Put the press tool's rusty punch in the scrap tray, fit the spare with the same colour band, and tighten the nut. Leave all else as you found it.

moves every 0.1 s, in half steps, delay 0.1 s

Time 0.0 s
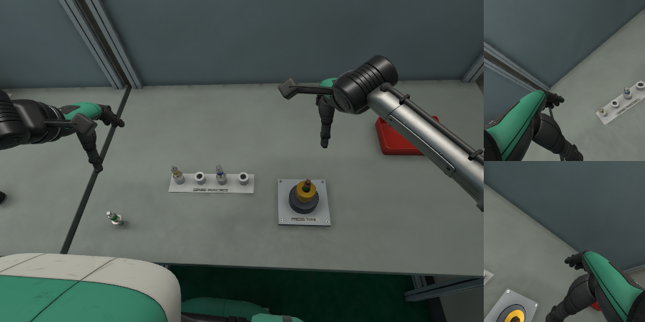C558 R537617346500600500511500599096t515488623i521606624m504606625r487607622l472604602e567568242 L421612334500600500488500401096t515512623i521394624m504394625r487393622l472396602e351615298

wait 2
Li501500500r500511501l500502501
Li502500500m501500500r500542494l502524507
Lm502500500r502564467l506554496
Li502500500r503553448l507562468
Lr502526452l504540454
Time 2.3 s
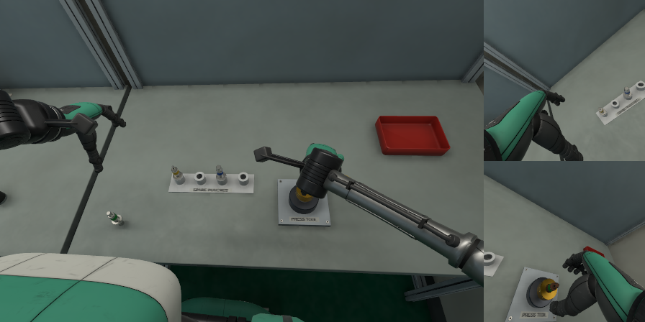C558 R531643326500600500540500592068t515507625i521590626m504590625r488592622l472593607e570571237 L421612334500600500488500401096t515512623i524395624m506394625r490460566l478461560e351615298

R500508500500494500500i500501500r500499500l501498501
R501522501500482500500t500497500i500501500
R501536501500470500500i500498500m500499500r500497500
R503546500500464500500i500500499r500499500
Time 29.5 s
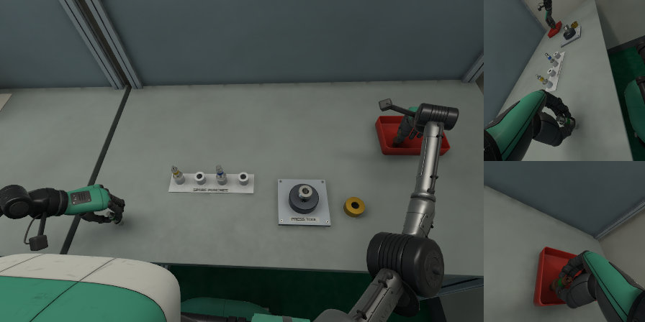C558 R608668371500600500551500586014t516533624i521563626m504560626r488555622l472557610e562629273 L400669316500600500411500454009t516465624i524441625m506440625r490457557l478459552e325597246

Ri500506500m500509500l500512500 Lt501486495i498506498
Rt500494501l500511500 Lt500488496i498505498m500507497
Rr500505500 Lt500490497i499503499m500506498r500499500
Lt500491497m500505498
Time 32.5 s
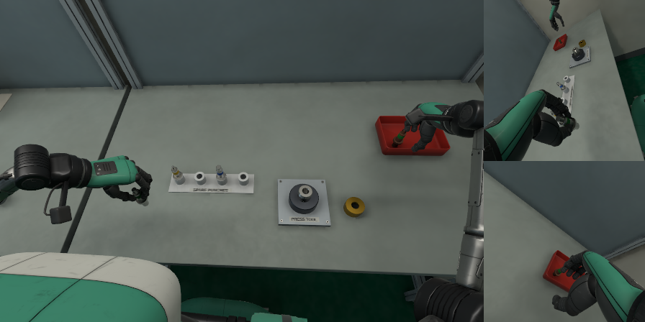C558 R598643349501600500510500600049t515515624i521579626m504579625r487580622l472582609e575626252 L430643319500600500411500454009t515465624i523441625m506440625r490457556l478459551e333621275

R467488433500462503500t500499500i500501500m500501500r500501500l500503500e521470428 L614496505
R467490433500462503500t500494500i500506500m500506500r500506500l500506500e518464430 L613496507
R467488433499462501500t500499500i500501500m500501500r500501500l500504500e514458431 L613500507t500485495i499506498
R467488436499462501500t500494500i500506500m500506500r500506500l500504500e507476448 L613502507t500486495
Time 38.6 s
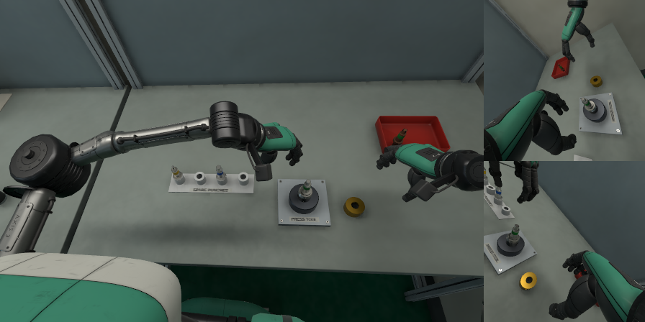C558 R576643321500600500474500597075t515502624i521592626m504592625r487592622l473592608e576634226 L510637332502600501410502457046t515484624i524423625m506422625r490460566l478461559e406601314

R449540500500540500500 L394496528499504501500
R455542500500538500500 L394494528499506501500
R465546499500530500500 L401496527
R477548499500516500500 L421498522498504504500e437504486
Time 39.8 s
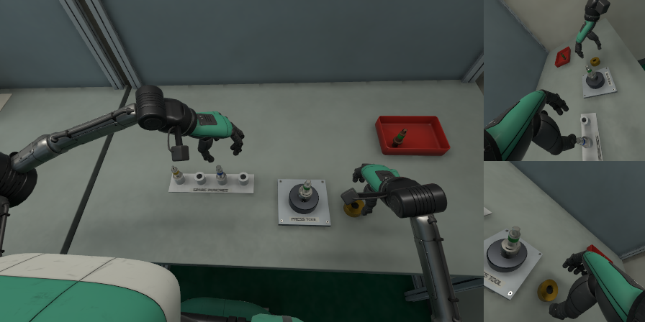C558 R564661321500600500506500600073t515503624i521592626m504592625r487592622l473592608e570645219 L479636340500600500408500462046t515484624i524423625m506422625r490460566l478461559e376605311

R503574500t500510500i500495500m500497500
R500570500t500499500i500500499l500499500
R499556499t500504500i500498500m500498500r500497500
R499536499t500497500m500498500l499503499
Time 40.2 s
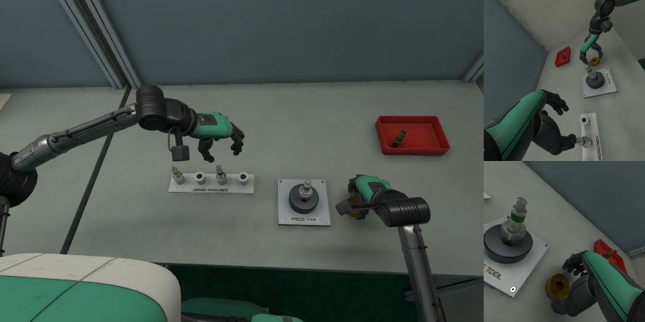C558 R565675321500600500506500600063t515510625i521588625m504589625r487589622l473587610e567649216 L479636340500600500408500462046t515484624i524423625m506422625r490460566l478461559e376605311

Rt500498500
R500502500
hold
Rt500505500i500496500m500495500r500495500l499498500
Rt500510500i500490500m500489500r500489500l500493500
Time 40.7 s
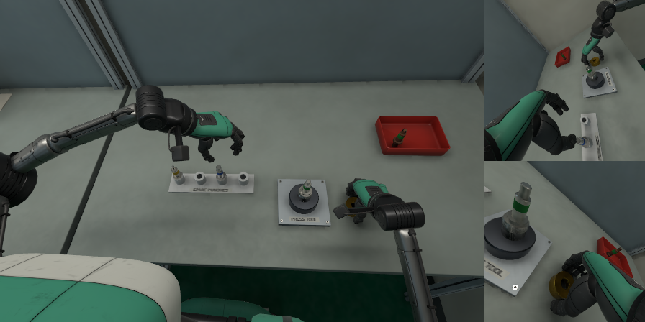C558 R565678321500600500506500600064t515508625i521587626m504587625r487587622l473588610e565651215 L479636340500600500408500462046t515484624i524423625m506422625r490460566l478461559e376605311

Rt500510500i500489500m500488500r500488500l500492499
Rt500510500i500488500m500488500r500488500
Rt500499500i500495500m500496500r500495500l499494499
Rt501509498i500496499m500499499
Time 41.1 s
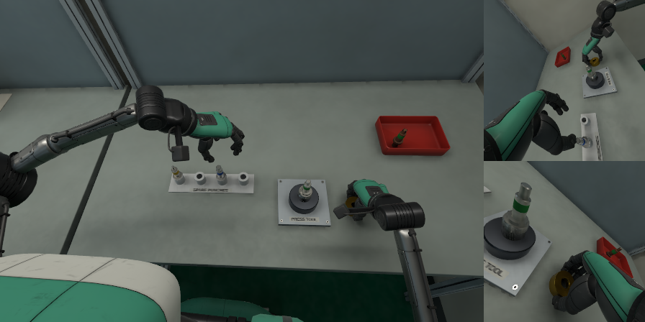C558 R565678321500600500506500600045t515516625i521576626m504575626r487573622l473579609e566651215 L479636340500600500408500462046t515484624i524423625m506422625r490460566l478461559e376605311

Rt502527493i499488497m500495497
Rt504543485i499481494m500491496l500499500
Rt504541485i499478494m500489496
Rt504542485i499473493m501484496r500498500l500498500
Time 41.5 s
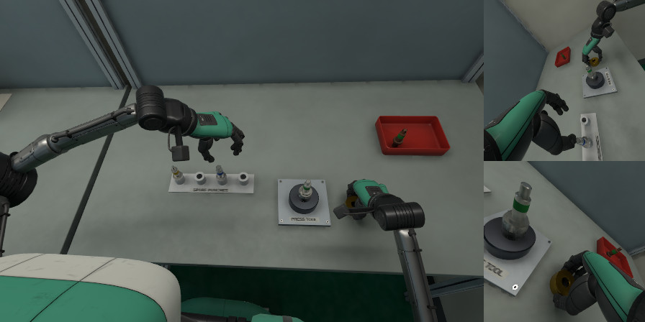C558 R565678321500600500506500600042t515520624i521577625m503577625r487573622l472574609e565651215 L479636340500600500408500462046t515484624i524423625m506422625r490460566l478461559e376605311

Rt504540485r500496500l500496500
Rm501483496
hold
R499486499
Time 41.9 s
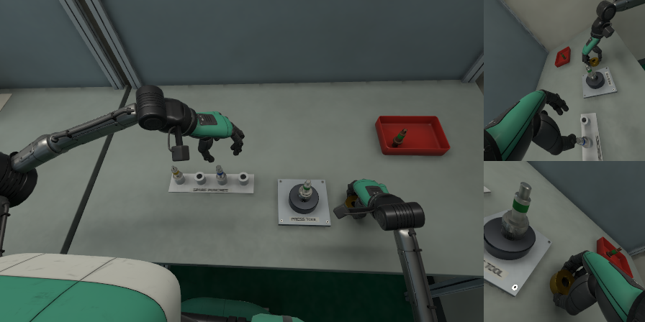C558 R565678321500600500506500600041t515520624i521576625m503576625r487569622l472571609e565651215 L479636340500600500408500462046t515484624i524423625m506422625r490460566l478461559e376605311

R499456499
R497422500
R497396500e530462524
R492386499e534454529
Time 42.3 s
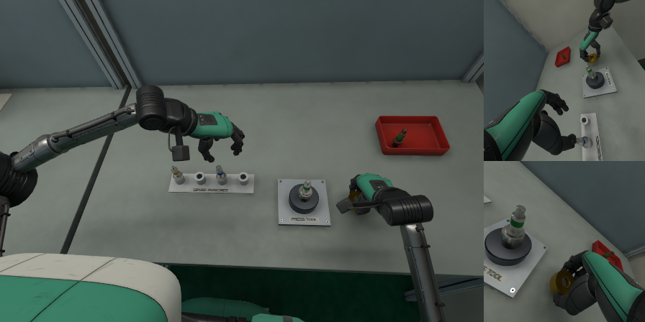C558 R564668321500600500506500600041t515520624i521576625m503576626r487569622l472571609e567649216 L479636340500600500408500462046t515484624i524423625m506422625r490460566l478461559e376605311

R483386502e535446533
R471400504500494500500
R461426505500480500500
R451452506500470500500
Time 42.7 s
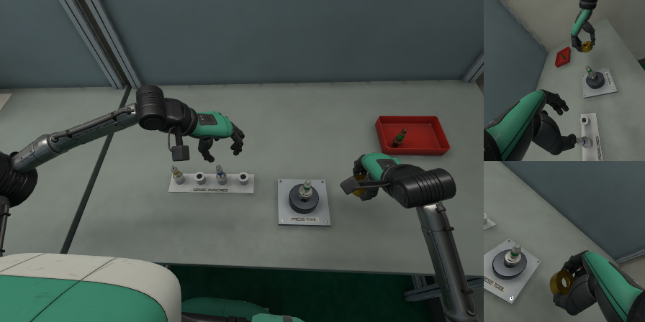C558 R560647321500600500503500600041t515520624i521576625m503576626r487569622l472571609e574639223 L479636340500600500408500462046t515484624i524423625m506422625r490460566l478461559e376605311

R443470511499464501500
R437478513500462500500
R430482514501460501500
R426486513501460501500
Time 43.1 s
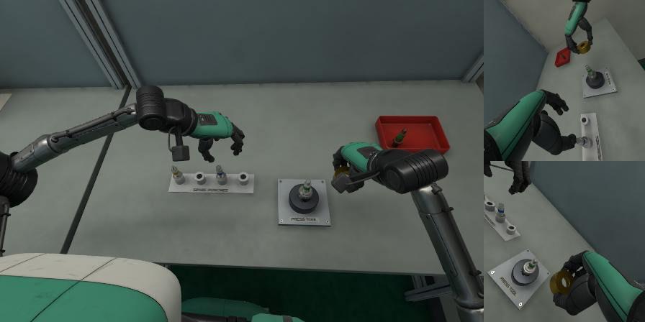C558 R548641323501600500478501598041t515520624i521576625m503576626r487569622l472571609e577630227 L479636340500600500408500462046t515484624i524423625m506422625r490460566l478461559e376605311

R428488513501462501500
R438494512501466501500
R450502510501472501500
R460516509500478503500
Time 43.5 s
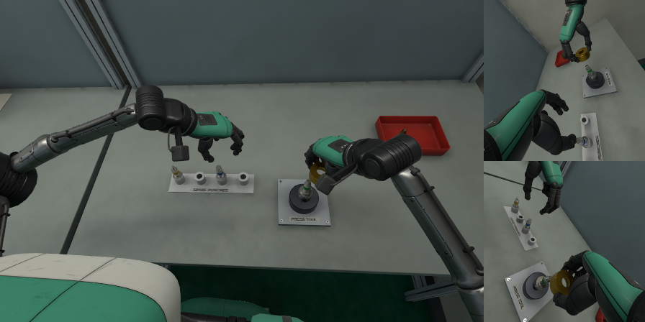C558 R535639326501600500454501589041t515520624i521576625m503576626r487569622l472571609e580620232 L479636340500600500408500462046t515484624i524423625m506422625r490460566l478461559e377605311

R476530506t503541484m502484495
R489538502
R496540498
R499534499
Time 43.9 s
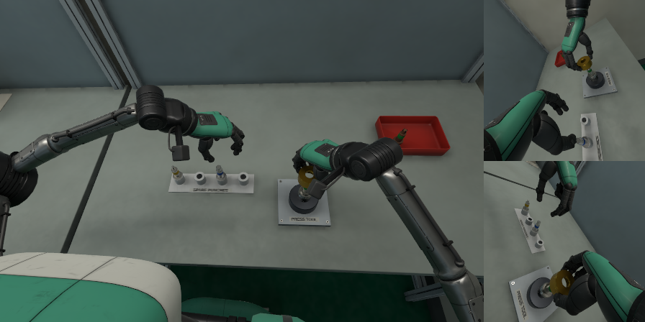C558 R531646327500600499448500585041t514520624i521576626m503576626r487569622l472571609e578625236 L479636341500600500408500462046t515484624i524423625m506422625r490460566l478461559e377605311

hold
R500504500
hold
hold
R500498497501500499500
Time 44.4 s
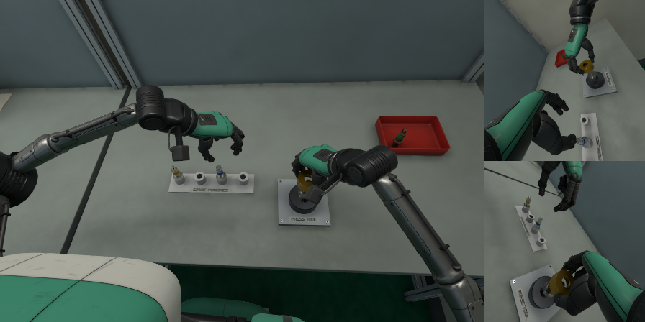C558 R530650327500600499448500585041t514520624i521576626m504576626r487569622l472571609e579625234 L479636341500600500408500462046t515484624i524423625m506422625r490460566l478461559e376605311

R500500497504500496500
R500502497504500496500
R500506497503500497500
R500508497
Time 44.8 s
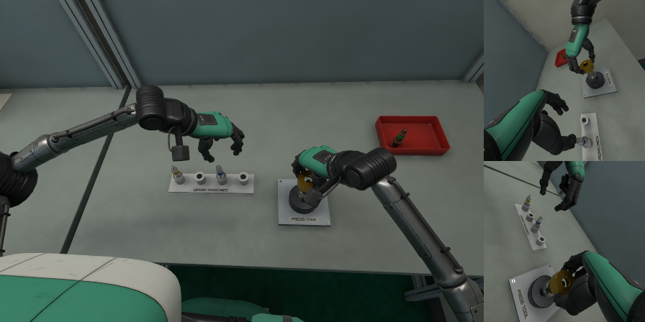C558 R531650326502600502448499585041t514520624i521576626m504576626r487569622l472571609e579623233 L479636340500600500408500462046t515484624i524423625m506422625r490460566l478461559e376605311

R500510497
R499508499e503490495
R499510499e502492496
R500510500
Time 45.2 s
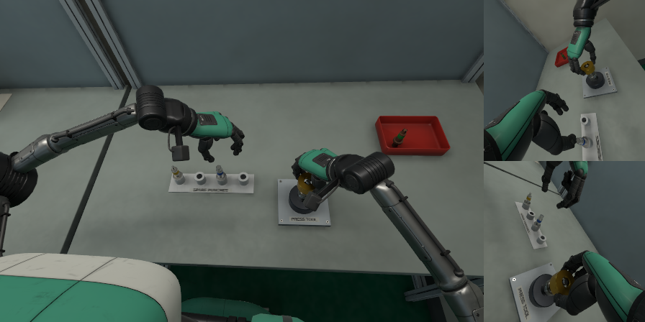C558 R531652326502600502448499585041t514520624i521576626m504576626r487569622l472571609e579622231 L479636341500600500408500462046t515484624i524423625m506422625r490460566l478461559e376605311

R500508500
R500510500
R500510497
R500510497
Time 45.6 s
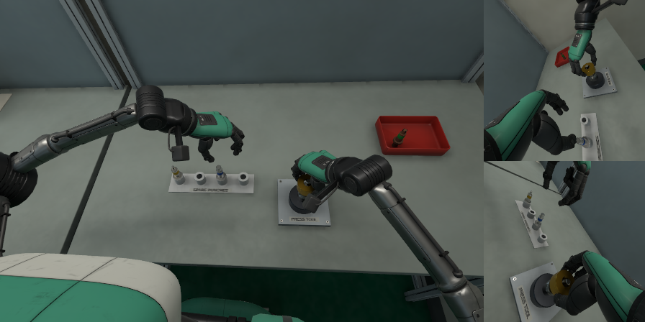C558 R531655326502600502448499585041t514520624i521576626m504576626r487569622l472571609e579622231 L479636340500600500408500462046t515484624i524423625m506422625r490460566l478461559e376605311

R500508500
R500510500
R500510500
R500510497t505541484
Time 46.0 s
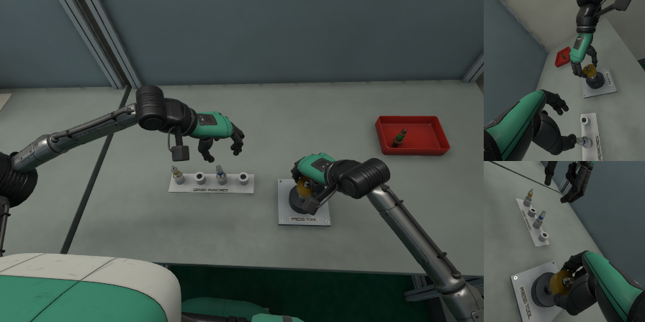C558 R531657326502600502448499585041t514520624i521576626m504576626r487569622l472571609e579622230 L479636340500600500408500462046t515484624i524423625m506422625r490460566l478461559e376605311

R500510497
R500510497
R500508500
R499508499
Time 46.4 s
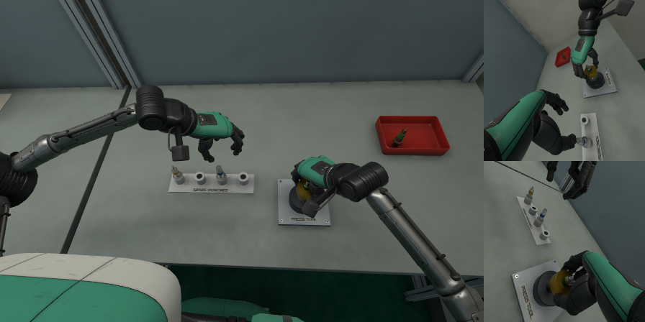C558 R531660326502600502448499585041t514520624i521576626m504576626r487569622l472571609e579621229 L479636340500600500408500462046t515484624i524423625m506422625r490460566l478461559e376605311

R500506497
R501502499
Rt505540485i498472492m501482494
hold
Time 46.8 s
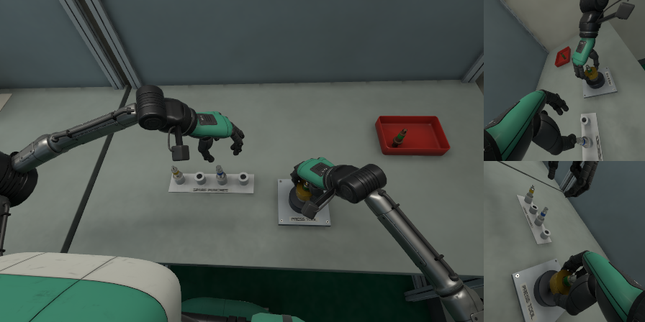C558 R531661326502600502448499585041t514520624i522576626m504576626r487569622l472571609e579622229 L479636341500600500408500462046t515484624i524423625m506422625r490460566l478461559e376605311

R500498500500506500500
R500498500500532500500
R500498500500562500500
R500498500499578499500
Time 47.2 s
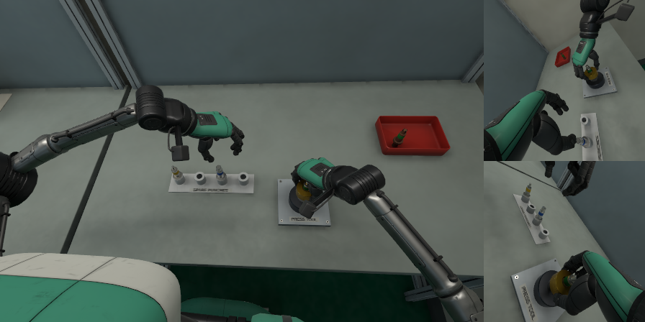C558 R531661326502600502455499589041t515520624i520576626m503576625r487569622l472571609e580621229 L479636341500600500408500462046t515484624i524423625m506422625r490460566l478461559e376605311

R501498501499582499500
R501498501501584499500
R501500501501580499500t502532490i500479495m502487496
R501500501500562500500t500511498i500493499m501496499
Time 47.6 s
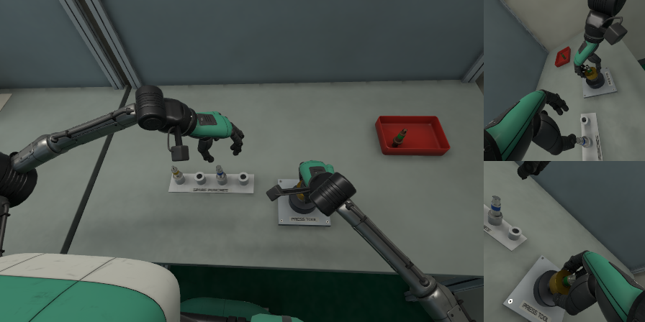C558 R531661326503600501510499600041t516520624i520576626m503575625r487569622l472571609e577629234 L479636340500600500408500462046t515484624i524423625m506422625r490460566l478461559e376605311

R501498501499540499500t499500500i500501500m500501500r500501500l500501500
R504500496499520499500t499499500i499502500m499502500r500502500l500502500
R508500488t499499500i499502500m499502500r500503500l500503500
R516502473500500503500t500499500i499502500m500503500r500503500l500503500
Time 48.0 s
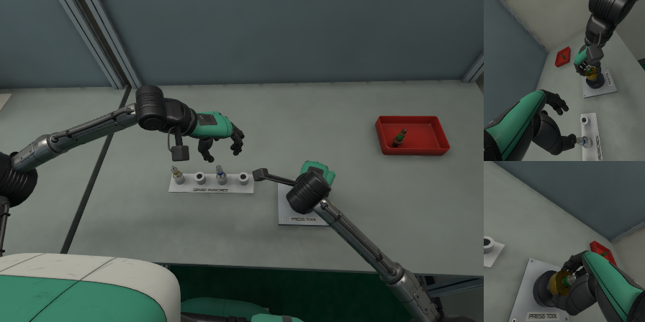C558 R531661326503600500541499591045t516517624i521578626m503577626r487569622l472571609e573638241 L479636341500600500408500462046t515484624i524423625m506422625r490460566l478461559e377605311

R519504467500496506500t500495500i499504500m500505500r500507500l500507500
R528502502500494506500t500492500i500505500m501507500r500512500l501510500
R526502544500494503500t500494500m501504500r500510500l501508500
R484502563t500497500i501501500m501501500l500506500
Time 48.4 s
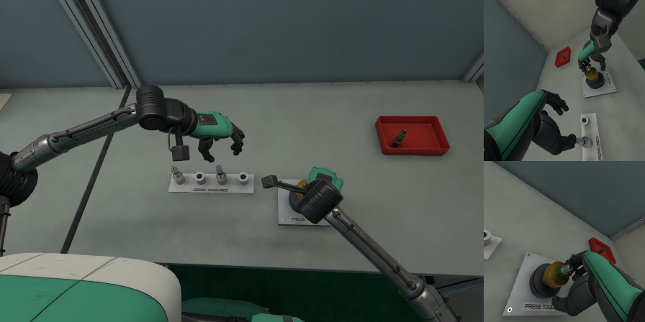C558 R535662323500600500540500592055t515513624i520585626m503582626r487577622l472579610e577631234 L479636340500600500408500462046t515484624i524423625m506422625r490460566l478461559e377605311

R431502548500496500500i500498500
R416498502501494501500t505505501i500496500
R444498458t507512501
R511500440500496500500t502506500
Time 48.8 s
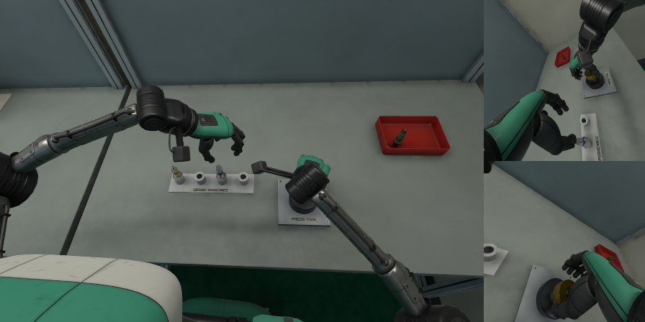C558 R527662331500600500537500593062t514507624i521585626m504583626r487583622l472585609e570642246 L480636340500600500408500462046t515484624i524423625m506422625r490460566l478461559e377605311

R568498450500496500500t500502500
R580498491499496499500t499499500r500494500 L502498496
R555498534500496500500i499494500m499493499r500498500
R496500559500496500500i500496500m500498500
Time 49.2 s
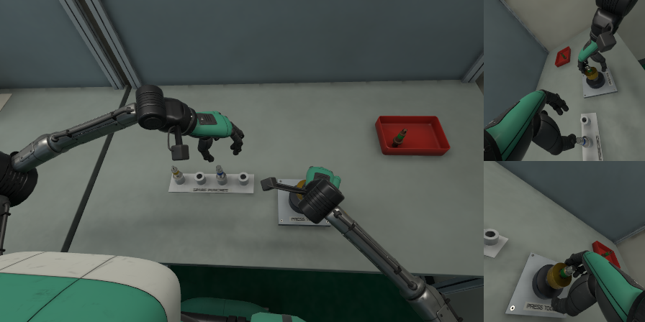C558 R534662323500600500534500594058t515512625i521586626m504584626r487583622l472585609e577630233 L479636340500600500408500462046t515484624i524423625m506422625r490460566l478461559e376605312

R436502551500496500500r500501500
R415498506500496500500
R434496459501496499500t509511501
R492498443500496500500
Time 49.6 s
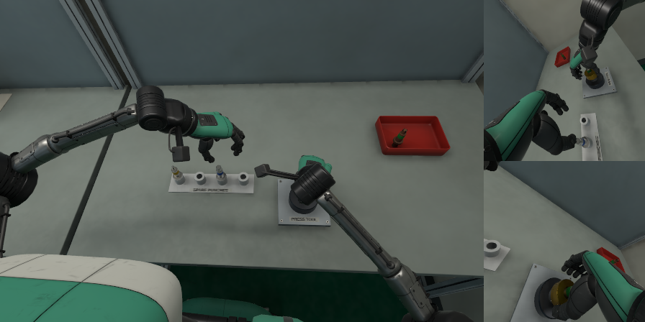C558 R527662331500600500531501595061t512506624i521582626m504582626r487583622l472585609e571641244 L479636340500600500408500462046t515484624i524423625m506422625r490460566l478461559e376605311

R548500455t501502500i500501500
R577500472499498501500m499496499r500494500e548390415
R565500509499498499500i499497500m499491499
R534500547500496500500i499492500
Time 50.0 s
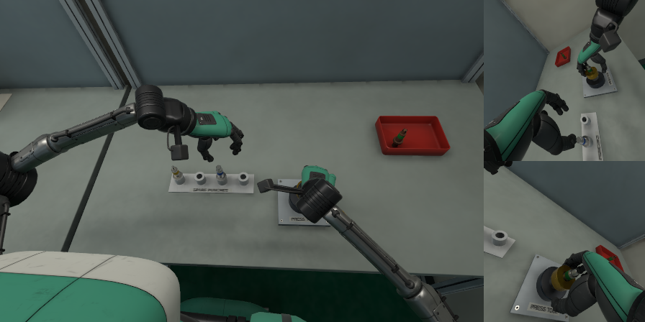C558 R532662323500600500529500596060t515512624i522589625m504585626r487584622l472585609e578629232 L479636341500600500408500462046t515484624i524423625m506422625r490460566l478461559e376605311

R475502559500496500500m500499500
R427502538500496500500i500499500m500501500
R417498491500496500500
R446498451501496499500t508511501i500501500
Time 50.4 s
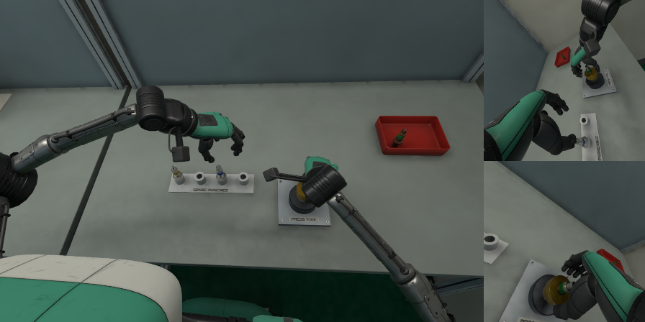C558 R530662330500600499526501597065t509502624i521582626m504581625r488583622l472585609e573638241 L480636340500600500408500462046t515484624i524423625m506422625r490460566l478461559e376605311

R503502444t502504500
R552502462500498500500t500501500
R575502476499498501500
R560500511499498501500t499499500m499490500r500495499
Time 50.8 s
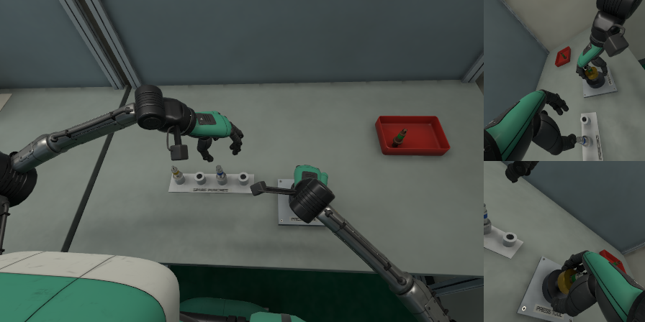C558 R528662324500600501523499597061t516512624i522586626m505591626r488586622l472585609e576632235 L479636341500600500408500461046t515484624i524423625m506422625r490460566l478461559e376605311

R534498547499496501500i498491500m500494500r500499500
R481498560500496500500i499495500m500499500
R430502541499496499500i500499500r500501500
R417500494501496499500t504503500
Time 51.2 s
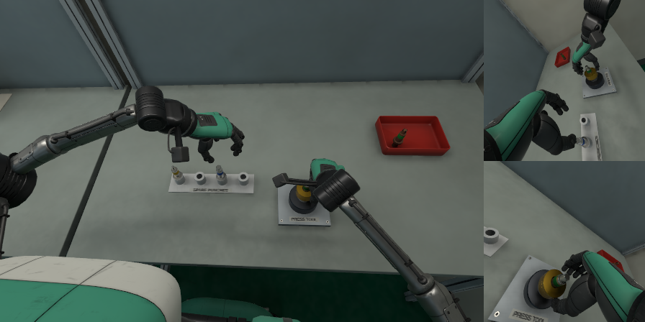C558 R535662329500600499521501598058t512508624i521582625m504581625r488582622l472585609e576632236 L479636340500600500408500462046t515484624i524423625m506422625r490460566l478461559e376605311

R439498450503496500500t509511501m500501500
R488502441t503506500
R525500465500498500500t500501500
R545502481r500493500
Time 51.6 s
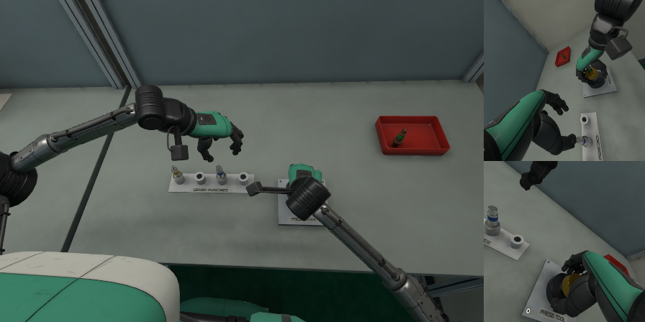C558 R523662325500600501518499598057t516512624i521582625m504584626r487589622l472586609e575636238 L479636341500600500408500462046t515484624i524423625m506422625r490460566l478461559e376605311

R548502484m499492499r500490500e527416455
R550504485m499489499r500492500e527366458
R543502494499500501500i498492500m499488499r500498500e517390471
R527500516499498501500i498488500m500492499r500501500e497512503
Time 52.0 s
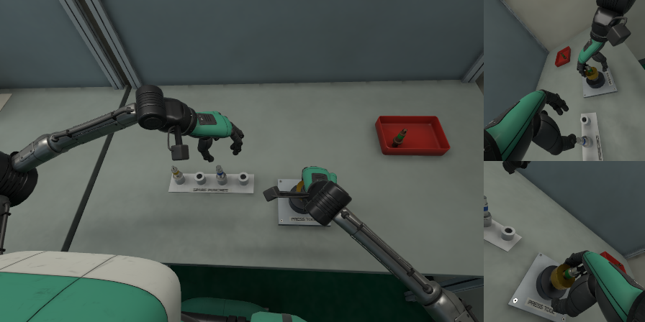C558 R532663323500600501517499599062t515511624i522591625m504585625r487581621l472585609e580618229 L479636341500600500408500462046t515484624i524423625m506422625r490460566l478461559e376605311

R513500536i499489500m500500501e486596526
R508496549500498500500i500492500m500503501r500502500
R508498539499498499500i501500500
Ri500503500m500502500
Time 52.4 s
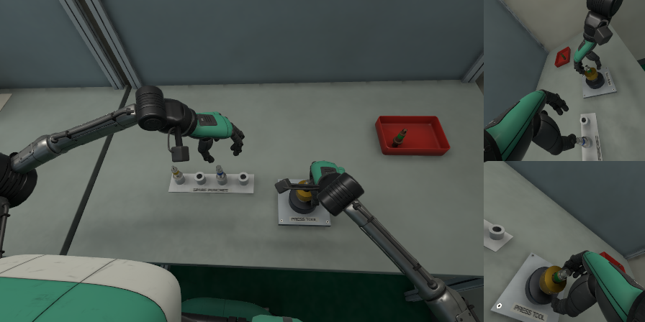C558 R537662328499600500516500599053t515511624i520579625m504580626r487582621l472585609e578627232 L479636340500600500408500462046t515484624i524423625m506422625r490460566l478461559e376605311

Ri500504500
Rt501504500
R499500501
Rt501504500
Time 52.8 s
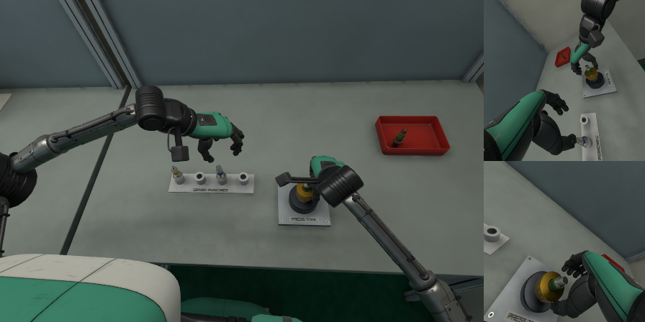C558 R537662330500600500515500599058t514509624i521582625m504582626r487583621l472585609e577630234 L479636340500600500408500462046t515484624i524423625m506422625r490460566l478461559e376605311

Rt501505500
R477498504t502505500
R436498509501498501500t502506500
R415498492
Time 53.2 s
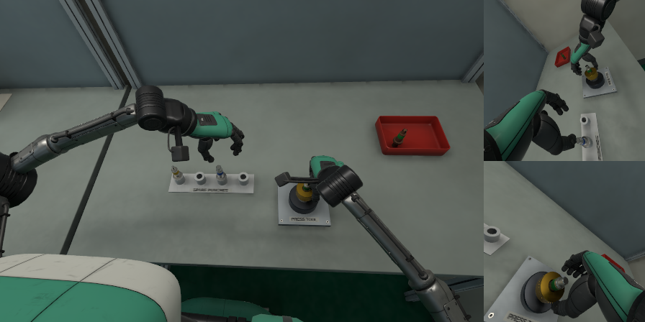C558 R536662330500600500515500599058t511509624i521582625m504582626r487583621l472585609e577631235 L479636340500600500408500462046t515484624i524423625m506422625r490460566l478461559e376605311

R432498459500498500500t511512501
R472502447499498499500t507510501
R508502461t501500500
R528502480t498497500
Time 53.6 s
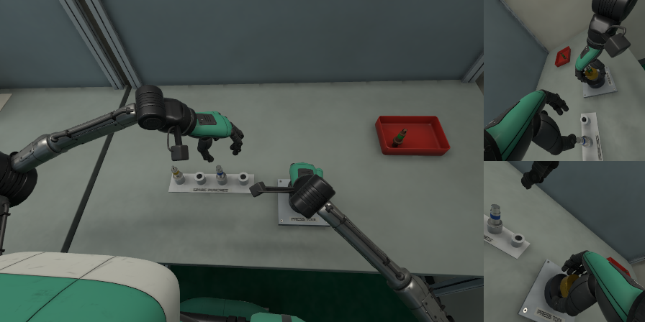C558 R524662325500600500513500599052t517515624i521582625m504583626r487586622l472585609e575634237 L479636341500600500408500462046t515484624i524423625m506422625r490460566l478461559e376605311

R539502487r500492500
R539502487499500501500t498498500m499491499r500491500
R539502487m499489499r500493500e519388467
R538502488t500499500i499492500m500488498r500499500e510332481
